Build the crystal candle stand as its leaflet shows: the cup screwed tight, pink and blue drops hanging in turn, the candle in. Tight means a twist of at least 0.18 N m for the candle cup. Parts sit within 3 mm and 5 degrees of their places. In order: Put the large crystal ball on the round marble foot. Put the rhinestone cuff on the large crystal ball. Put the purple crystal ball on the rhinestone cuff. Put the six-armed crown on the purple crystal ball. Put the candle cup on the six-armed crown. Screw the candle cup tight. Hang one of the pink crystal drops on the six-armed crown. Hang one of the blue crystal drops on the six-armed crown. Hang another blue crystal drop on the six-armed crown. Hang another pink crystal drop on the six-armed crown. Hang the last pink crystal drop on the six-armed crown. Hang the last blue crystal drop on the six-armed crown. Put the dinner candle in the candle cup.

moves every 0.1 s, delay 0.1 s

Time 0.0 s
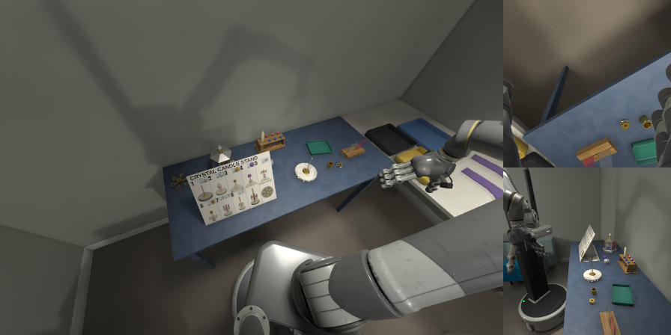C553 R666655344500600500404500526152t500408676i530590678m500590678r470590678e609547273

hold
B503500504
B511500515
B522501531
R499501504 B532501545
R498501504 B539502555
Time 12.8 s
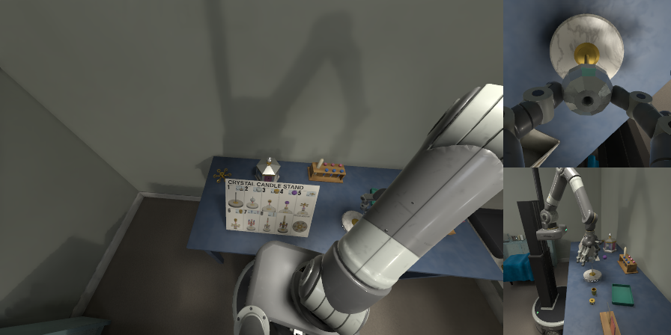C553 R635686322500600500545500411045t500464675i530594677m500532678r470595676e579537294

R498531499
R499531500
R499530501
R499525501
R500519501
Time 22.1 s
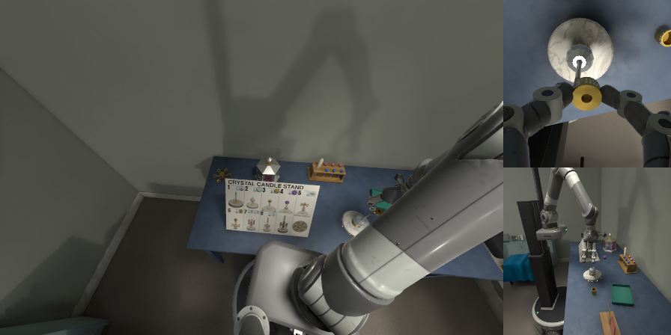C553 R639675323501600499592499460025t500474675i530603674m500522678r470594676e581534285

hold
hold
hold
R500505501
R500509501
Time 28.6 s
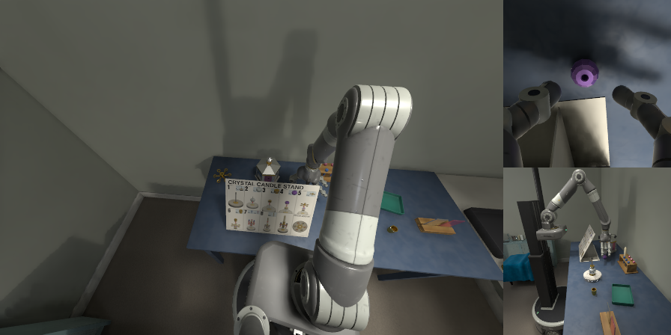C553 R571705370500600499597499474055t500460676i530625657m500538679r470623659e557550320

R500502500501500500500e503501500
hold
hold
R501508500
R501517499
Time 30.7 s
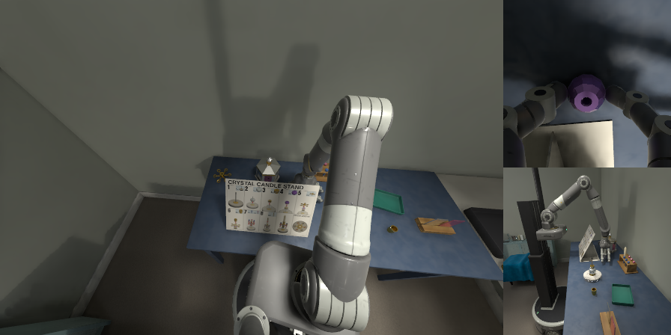C553 R570719370500600500597500475039t500467676i530625657m500529679r470622659e560560328

Rt500514495i500494505m500477491r500499500
Rt500524491i500493506m500463483r500496504
R500499500t500527489i500493506m500459480r500493506
R500491499t500527490i500492506m500459481r500493505
R501481498i500492506r500493505
R504469496500501500500i500492506r500493505
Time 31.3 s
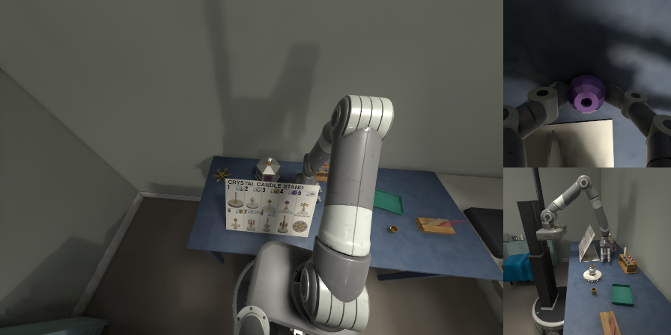C553 R570718369500600500597500475034t500469675i530617663m500527678r470615665e559559327

R508461493i500492505r500493505
R515457489499501500500i500492505r500494504
R522458483499502500500i500492505r500498501
R527462479500502500500i500492505r500501499
R530465477500502501500r500500499
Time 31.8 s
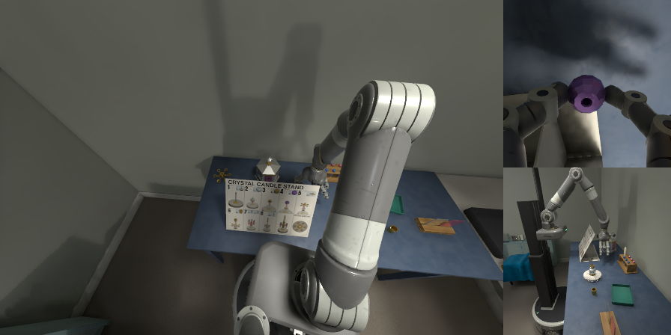C553 R577697364500600500596500472034t500469675i530605671m500527678r470605672e559544313

R534469476499503501500i500497502r500497502
R538473476499503500500i500499500r500495503
R539476475499502500500r500494503
R538478474499502500500r500498501
R539482472499503500500i500498501r500498501
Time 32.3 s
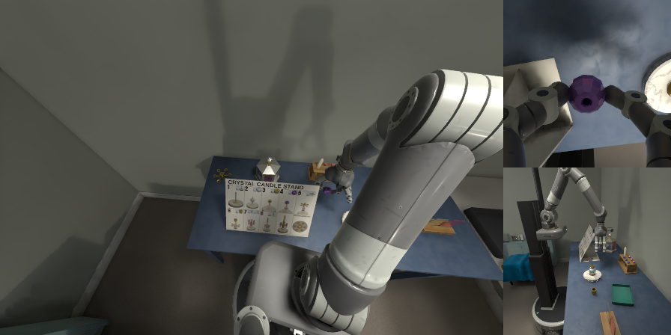C553 R596680351500600500595500468034t500469675i530599675m500527678r470602674e565534296

R540486472499503500500i500497501r500497501
R541490473499502500500r500498501e514497485
R543492474500502500500
R542494475500502500500i500498501r500497501
R540495477499502499500r500498501
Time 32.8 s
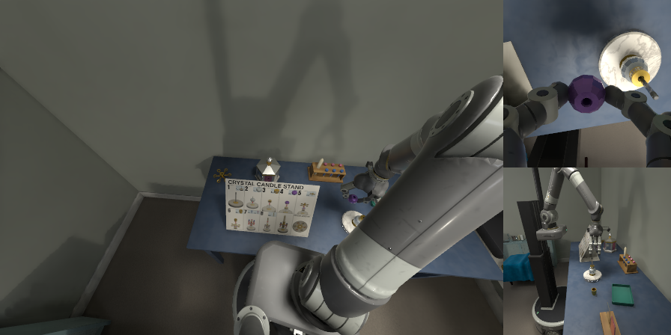C553 R618673336499600500593501464034t500469675i530596676m500527678r470599675e571531287

R535498478499502499500
R529502480r500498501
R520504486
R512505492
R505503497
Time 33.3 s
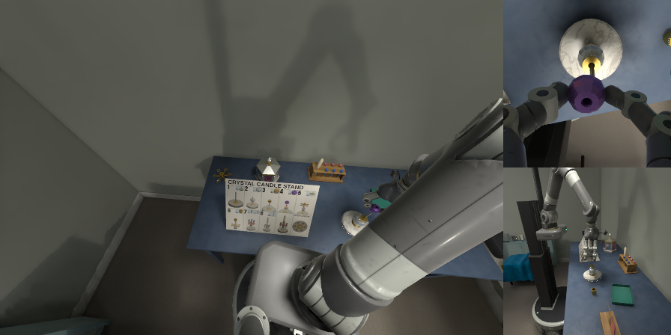C553 R636673325500600500592500461034t500469675i530594677m500527678r470596676e578533285

hold
hold
R499504500
R498509500500501500500
R498510499
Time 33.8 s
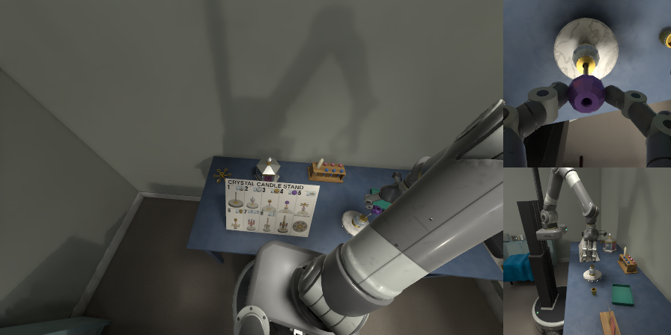C553 R637674324500600499592500461034t500469675i530594677m500527678r470595677e580533286

R499509498
R500508498
R501506499
R501504500
hold
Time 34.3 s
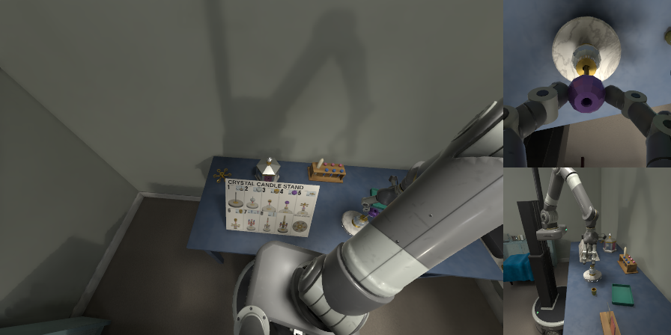C553 R637679323500600499592500461034t500469675i530594677m500527678r470595677e582535287

hold
R499499500
hold
hold
R500507499
R499515499
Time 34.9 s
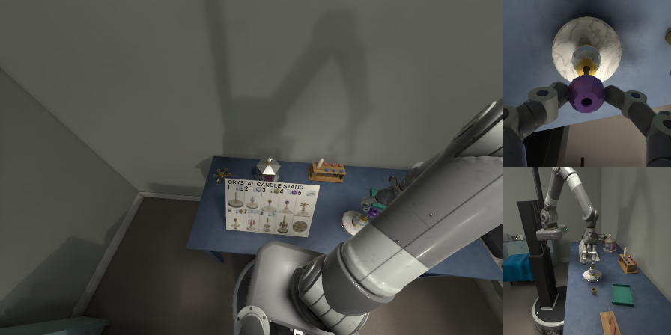C553 R637679323500600499592500461034t500469675i530594677m500527678r470595677e582535288

R500520500
R500521499
R500518499
R499515499
R499511499
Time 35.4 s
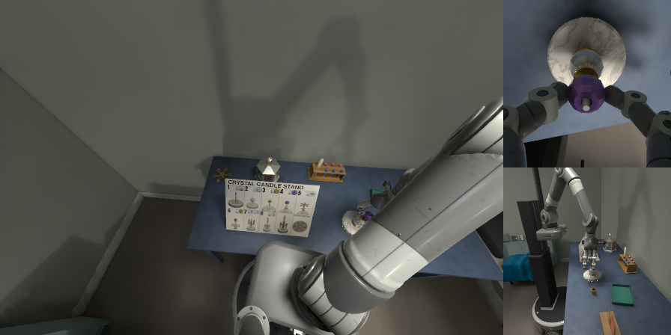C553 R637690323500600499592500461034t500469675i530594677m500527678r470595677e587540292

R499508498
R499504499
hold
hold
Rt500520493m500468487
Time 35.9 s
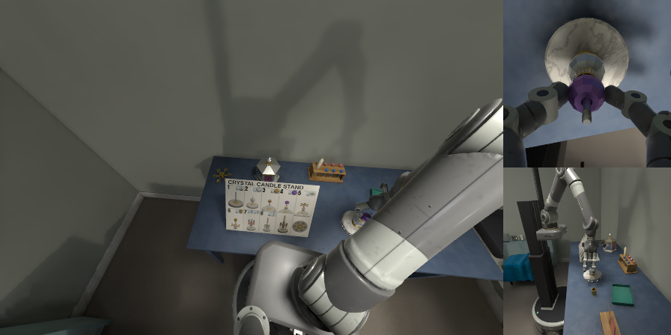C553 R637693323500600499592500461035t500469675i530594677m500527678r470595677e589542293

Rt500507498m500488497
Rt500499500m500501500
Rt500498500m500502500
Rt500497500m500503500
Rt500496500m500503500
R500500499t500492501i500515492m500508500r500514492
Rt500494501i500522487m500507500r500517491
Rt500496501i500523486m500504500r500519489
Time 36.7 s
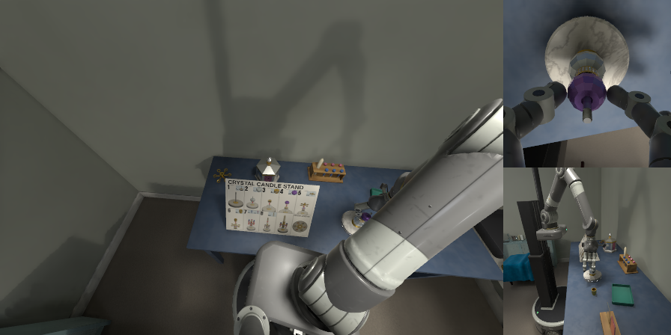C553 R636693323500600499592500461045t500465675i530597676m500533678r470597676e589542293

Rt500499500i500516489r500515489
R501498500i500510492r500512490
R501490501i500505495r500509492
R500479501i500503497
R500467501i500505496
